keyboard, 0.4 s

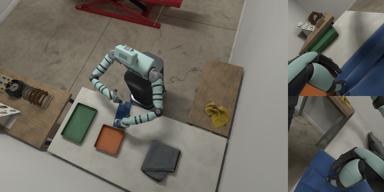R -357 1523 506, -7 100 4, 90 8 -44, 13, tips 13 28 103, 18 52 104, 3 54 105. L -395 1524 321, -8 100 2, 97 8 -22, 16, tips 13 -25 104, 18 -53 105, 3 -55 105. Base. Camera 1580, -9 93 36, 99 10 0

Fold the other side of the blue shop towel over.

R> d6 f15 s3 k1 q2 l1 x3 thumb -2 -10 3 index 0 7 2 middle 0 3 1 L> d8 f14 s4 e1 l1 x7 thumb 0 5 1 index 0 -4 1 middle 0 -1 2
